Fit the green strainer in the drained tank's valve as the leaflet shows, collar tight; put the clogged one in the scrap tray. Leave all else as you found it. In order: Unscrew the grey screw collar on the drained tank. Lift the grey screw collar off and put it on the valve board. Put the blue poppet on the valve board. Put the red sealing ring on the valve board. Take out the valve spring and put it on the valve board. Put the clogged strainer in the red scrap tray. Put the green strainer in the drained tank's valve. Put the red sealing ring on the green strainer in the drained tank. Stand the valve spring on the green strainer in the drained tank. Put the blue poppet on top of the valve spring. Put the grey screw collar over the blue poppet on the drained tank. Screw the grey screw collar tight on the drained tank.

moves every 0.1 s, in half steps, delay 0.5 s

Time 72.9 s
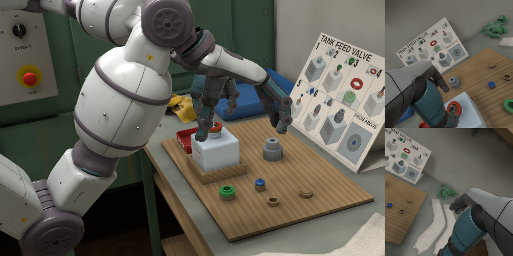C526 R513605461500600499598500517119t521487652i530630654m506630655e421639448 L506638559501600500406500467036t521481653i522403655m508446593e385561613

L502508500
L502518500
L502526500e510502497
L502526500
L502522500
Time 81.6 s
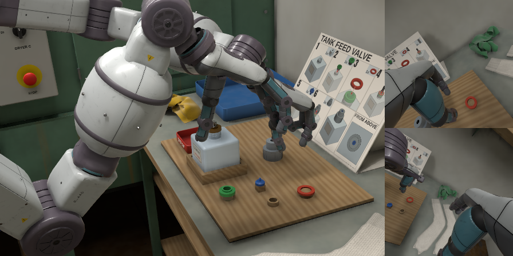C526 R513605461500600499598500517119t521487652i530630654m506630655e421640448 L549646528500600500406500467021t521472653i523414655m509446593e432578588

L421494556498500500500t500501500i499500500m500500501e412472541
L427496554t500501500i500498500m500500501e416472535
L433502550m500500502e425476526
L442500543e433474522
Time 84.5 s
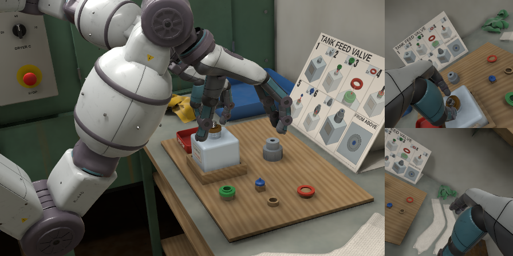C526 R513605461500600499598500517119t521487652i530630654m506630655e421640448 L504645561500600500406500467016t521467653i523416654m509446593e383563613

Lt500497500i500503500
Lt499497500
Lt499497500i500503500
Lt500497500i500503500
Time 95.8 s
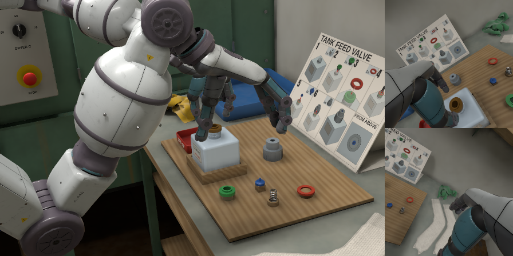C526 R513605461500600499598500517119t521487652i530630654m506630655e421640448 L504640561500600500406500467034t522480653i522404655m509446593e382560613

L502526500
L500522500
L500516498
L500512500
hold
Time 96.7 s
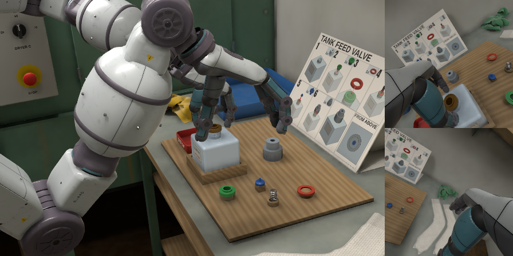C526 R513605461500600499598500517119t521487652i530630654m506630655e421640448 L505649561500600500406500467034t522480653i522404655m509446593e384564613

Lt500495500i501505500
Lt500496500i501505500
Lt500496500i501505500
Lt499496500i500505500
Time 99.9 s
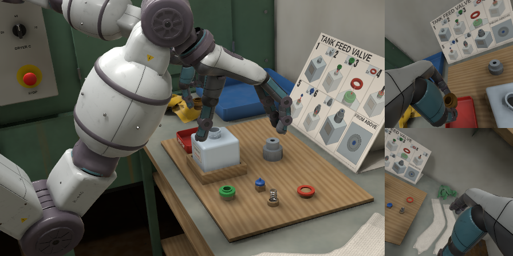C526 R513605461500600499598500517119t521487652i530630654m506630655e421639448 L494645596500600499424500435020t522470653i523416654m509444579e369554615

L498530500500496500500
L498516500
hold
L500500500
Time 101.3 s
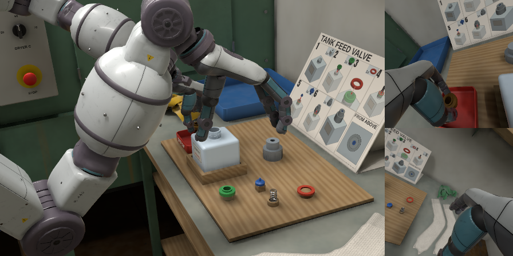C526 R513605461500600499598500517119t521487652i530630654m506630655e421640449 L493666601501600500435500424020t522470653i523416654m509444579e375562614

L498518500
L500514500
L500510500
L500508500
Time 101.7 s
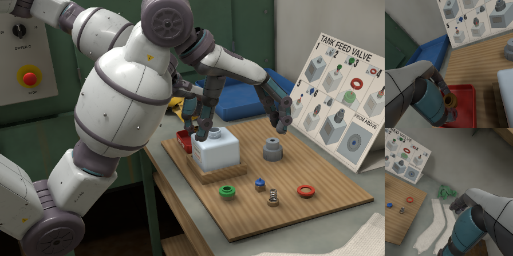C526 R513605461500600499598500517119t521487652i530630654m506630655e421640449 L493669601500600500435500424020t522470653i523416654m509444579e376564614

hold
L500502500
hold
hold
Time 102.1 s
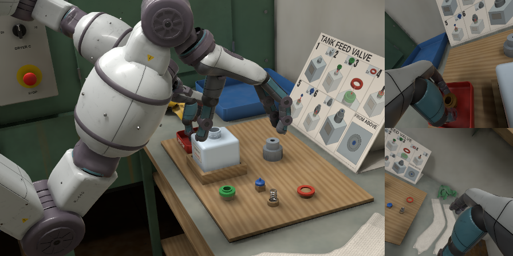C526 R513605461500600499598500517119t521487652i530630654m506630655e421640449 L493673601500600500435500424020t522470653i523416654m509444579e377565613

Lt500493499i501507499
L500500500t500498500i500502500
Lt500501500i500499500
hold
Lt500501500i500499500
L500496500t500501500
L500482500t500503500i499497500
L500464500t500501500i500499500m500500501
L502444496t500503500i499496500m500501503
L501428490500502500500t500506500i499493500m500501507
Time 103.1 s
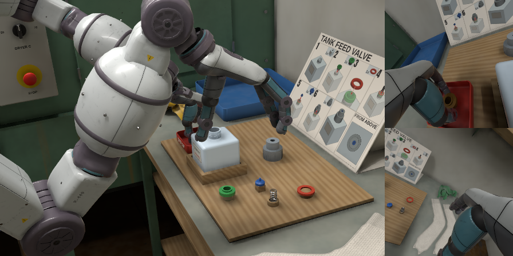C526 R513605461500600499598500517119t521487652i530630654m506630655e421640449 L493674601501600500435500424022t521472653i523414655m509444579e377566613

L506418472500504500500t500506500i499493500m500502509e492470504
L511416451500506502500m500501509
L516428429500506502500i500498500m500500506
L517446413500508502500m500499504
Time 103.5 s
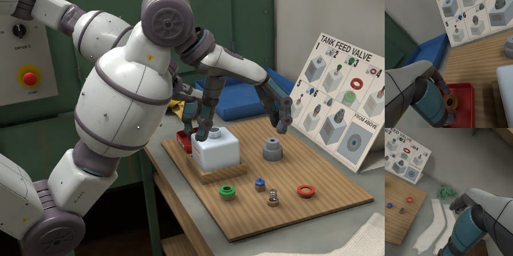C526 R513605461500600499598500517119t521487652i530630654m506630655e421640449 L493670601501600500435500424025t521474653i522412655m509444579e376564614

L523460403500508502500
L525472399500508502500e554518491
L522486395500508500500e559522489
L522492395500508500500e563526485
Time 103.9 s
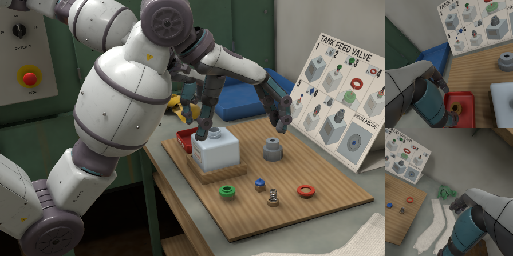C526 R513605461500600499598500517119t521487652i530630654m506630655e421639448 L494653595501600500433501426033t521479653i521405655m509447589e374558615

L522498395498508502500
L524502397500508500500
L522514395500508500500
L522522397500508500500e574538466
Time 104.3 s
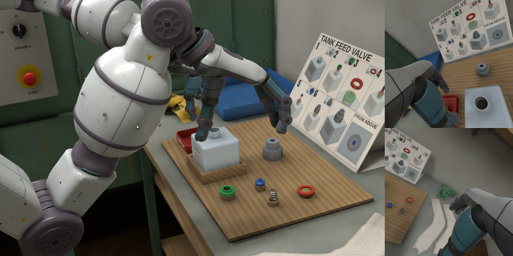C526 R513605461500600499598500517119t521487652i530630654m506630655e421639448 L498644575500600500429500429034t521480653i521404655m509446592e382561613

L523532405500508500500e570538464
L519544415500508500500e562542463
L514554431e546544465
L509558449500504500500e532538470
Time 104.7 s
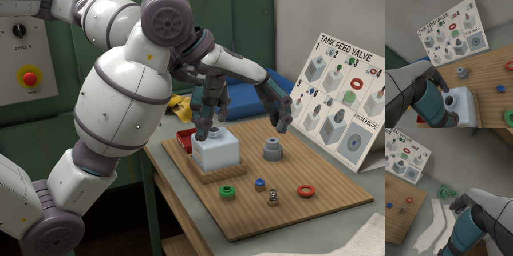C526 R513605461500600499598500517119t521487652i530630654m506630655e421639448 L503643552501600500425501434035t521480653i521404655m509446593e396568609

L506556470500504500500
L501552482498504500500
L502542492
L500532496
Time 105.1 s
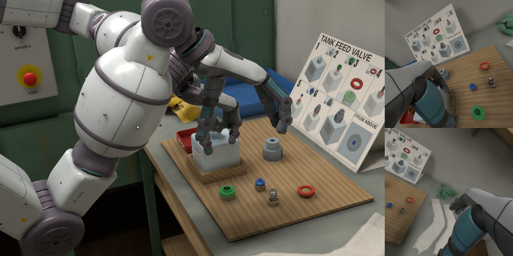C526 R513605461500600499598500517119t521487652i530630654m506630655e421640448 L508650531500600500421501438035t521480653i521404655m509446593e411577601

L500516500
hold
hold
L500510500
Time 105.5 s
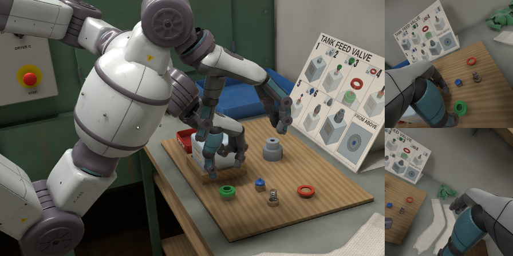C526 R513605461500600499598500517119t521487652i530630654m506630655e421639448 L509662523500600500420500440035t521480653i521404655m509446593e415584596

L500520500
L500526500
L502526500e504506496
L502524500
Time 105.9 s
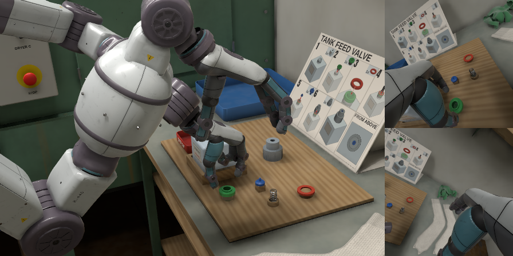C526 R513605461500600499598500517119t521487652i530630654m506630655e421639448 L509666523500600500420500441035t521480653i521404655m509446593e415586595

L500520500
L500516498
L500512498
L500506500
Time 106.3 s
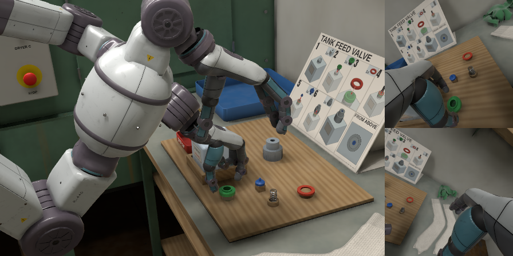C526 R513605461500600499598500517119t521487652i530630654m506630655e421639448 L509669523500600500420500441035t521480653i521404655m509446593e415588594

hold
hold
Lt500496500i500504500
Lt500495500i500505500
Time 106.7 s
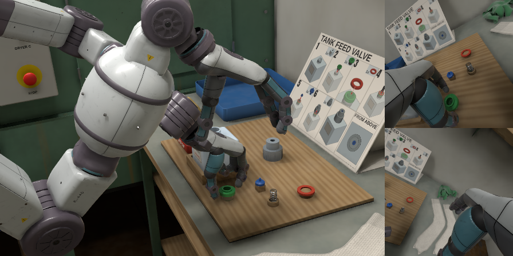C526 R513605461500600499598500517119t521487652i530630654m506630655e421639448 L510674523500600500420500441035t521480653i521404655m509446593e416589593

Lt500495500i500505500
Lt500496500i500506500
Lt500496500i501505500
Lt500496500i501506500
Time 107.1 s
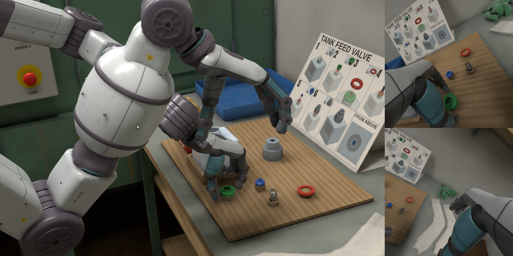C526 R513605461500600499598500517119t521487652i530630654m506630655e421639448 L510675523500600500420500441034t521480653i521404655m509446593e416590593

Lt500496500i501505500
Lt500499500i500502500
Lt500496499i500504499m500500499
Lt501492498i501508498m500501496
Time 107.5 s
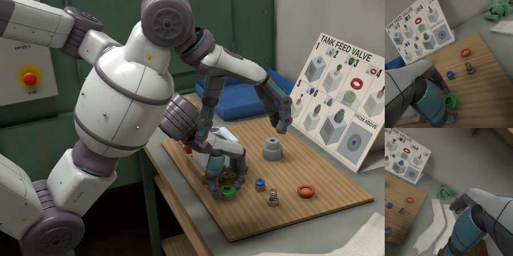C526 R513605461500600499598500517119t521487652i530630654m506630655e421639448 L510675523500600500420500441025t521474653i522411655m509446593e416590593

Lt501490498i501509498
Lt501490498i501510498m500500496
Lm500500496
Lm500500496
Lm500500496
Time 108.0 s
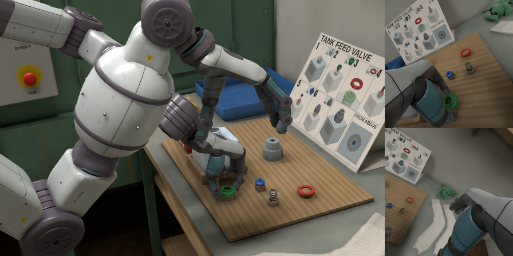C526 R513605461500600499598500517119t521487652i530630654m506630655e421639448 L510675523500600500420500441022t521472653i522414655m509446592e416590593

L500492500500502500500
L500474500m500500496
L500454502500504500500
L498438506500508500500e495464520
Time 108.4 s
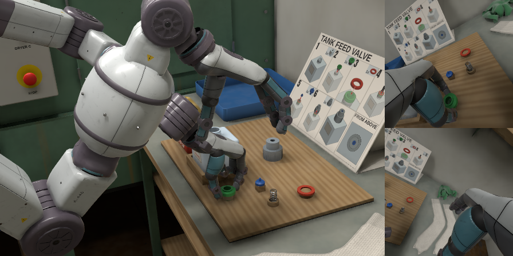C526 R513605461500600499598500517119t521487652i530630654m506630655e421639448 L510675523500600500420500441020t522471653i523415655m509446586e416590593

L499424516500510500500m500499498e487452527
L497412526500514500500e476446533
L494412540500516500500e460440540
L489422559500516502500e444438543
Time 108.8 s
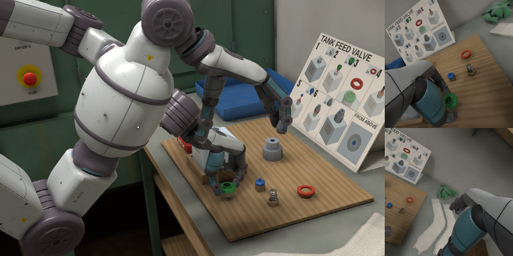C526 R513605461500600499598500517119t521487652i530630654m506630655e421640448 L510671523500600500419500441020t522471653i522415655m509446582e415589594

L490436575498516500500e432440542
L489456585498516500500e424446540
L489480585498516502500e428458532
L492488579498512500500e437464523
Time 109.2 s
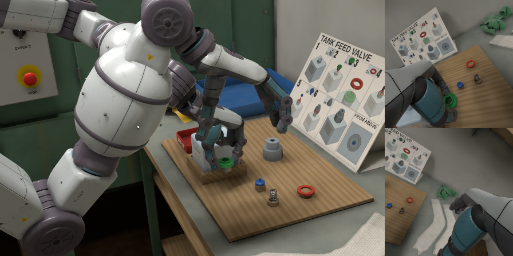C526 R514605461500600499598500517119t521487652i530630654m506630655e421639449 L509654527501600500414501449021t522471653i522415655m509445579e412579599

L492496569500508500500
L491502557500506500500
L494500546500506498500
L496502534
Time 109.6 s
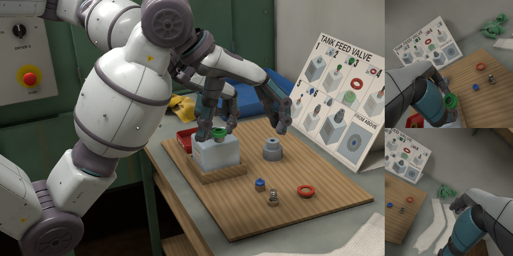C526 R513606461500600499598500517119t521487652i530630654m506630655e421640448 L507642543500600500408500460021t522471653i522415655m509445579e399567608

L497504522498502500500
hold
L500500502500500500500
hold
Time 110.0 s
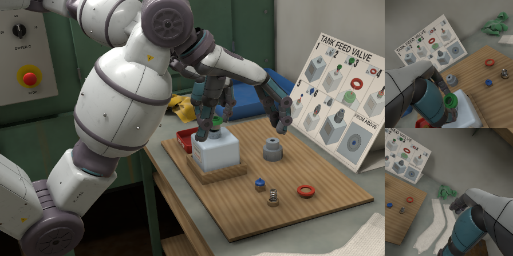C526 R513605461500600499598500517119t521487652i530630654m506630655e421640448 L505641557500600500406500466021t522471653i522415655m509445579e387561612

hold
L500504502
L500508502
L500514502
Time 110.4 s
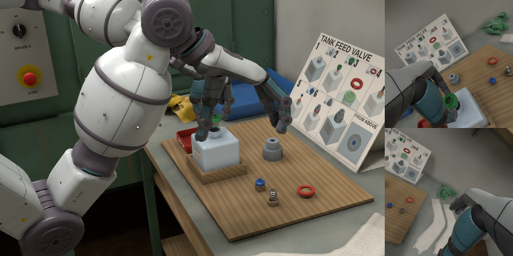C526 R513605461500600499598500517119t521487652i530630654m506630655e421639448 L505642561500600499405500467021t522471653i522415655m509445579e383560613

L500516500
L500518500
L500518500
L500518498
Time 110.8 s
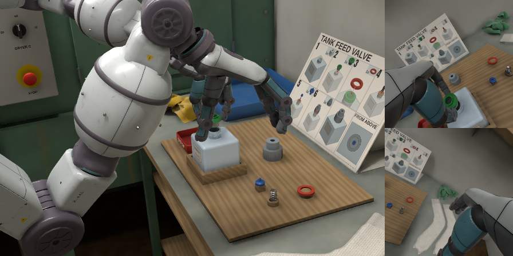C526 R513605461500600499598500517119t521487652i530630654m506630655e421639448 L504642561500600500406500467021t522471653i522415655m509445579e383560613

L500516498
L500512500
L500508500
L500504500
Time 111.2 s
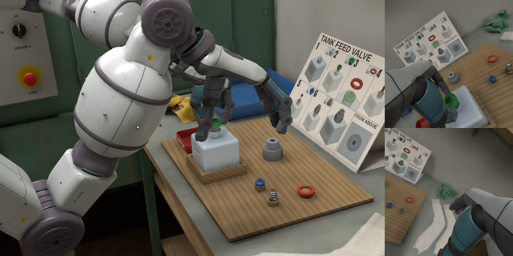C526 R513605461500600499598500517119t521487652i530630654m506630655e421639448 L505646561500600500406500467021t522471653i522415655m509445579e384561613

hold
hold
Lt500495499i501505499
L500498500t500501500i500501500
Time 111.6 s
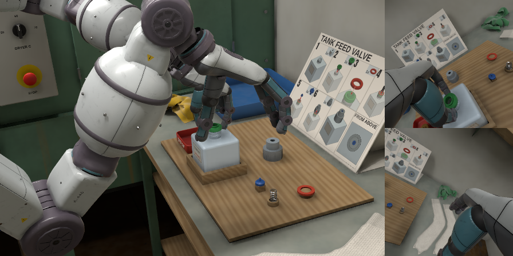C526 R513605461500600499598500517119t521487652i530630654m506630655e421639448 L504649561500600500406500467021t522471653i522415655m509445579e384562613

Li500499500
hold
Lt500501500i500499500
L500496500i500499500
L500484500t500505500i499495500m500500501
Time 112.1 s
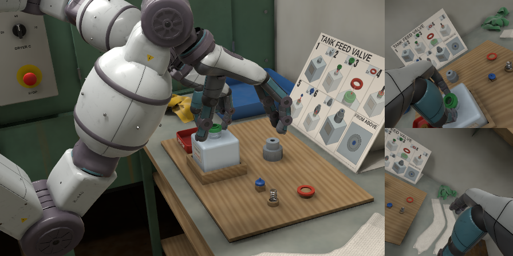C526 R513605461500600499598500517119t521487652i530630654m506630655e421639448 L504649561500600500406500467021t522472653i523415655m509445579e384562613

L500466500t500501500i499497500m500501504
L506450496t500504500i499496500m500501507
L517442487t500506500i500494500m500500507e518482499
L542456468m499500508
L569476448t500503500m499500506
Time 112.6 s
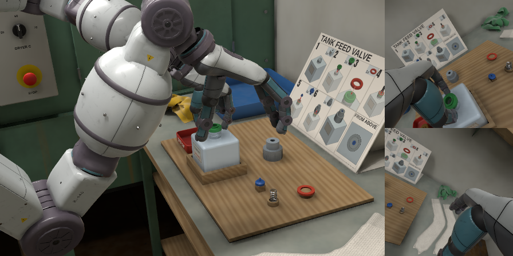C526 R513605461500600499598500517119t521487652i530630654m506630655e421639448 L504649561500600500406500467024t521474653i522413655m509445579e384562613

L583494439m500500504
L587498437
L585502437m500500501
L581508438e596522457
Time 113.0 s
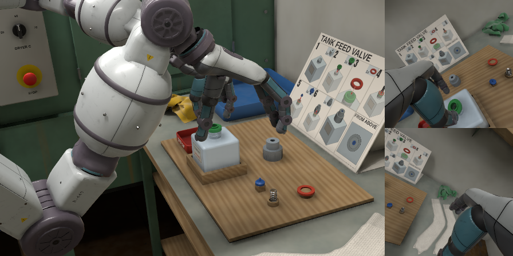C526 R513605461500600499598500517119t521487652i530630654m506630655e421639448 L506639560501600499406500467031t521478653i522407655m509446586e385559613

L581516438
L581524440
L579536442
L573548446
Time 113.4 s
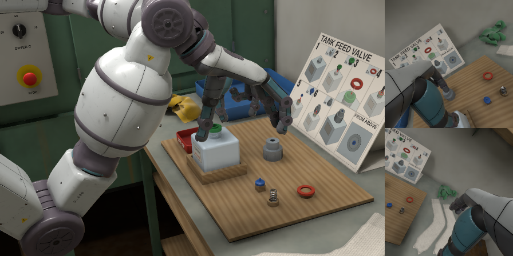C526 R514605461500600499598500517119t521487652i530630654m506630655e421640448 L522636548500600499406500467036t521481653i522404655m509446592e403565607

L562560455e561532445
L550568463e547532449
L537570474e532534458
L523572481e520536469
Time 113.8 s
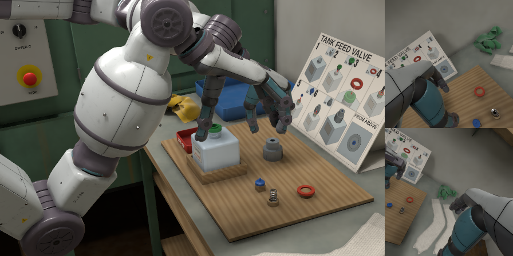C526 R513605461500600499598500517119t521487652i530630654m506630655e421640449 L540639535500600499406499467036t521481653i522404655m508446592e423570597

L513562489
L506552498
L502540500
L500530500
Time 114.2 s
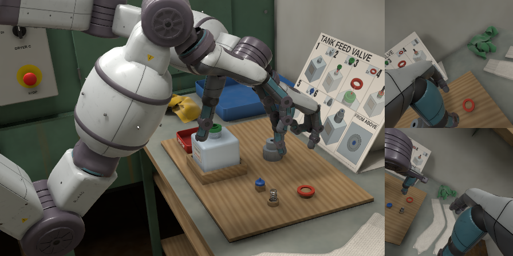C526 R514605461500600499598500517119t521487652i530630654m506630655e421639448 L554651524499600499406499467036t521481653i522404655m508446592e437577585

L500516500
hold
hold
L500510500
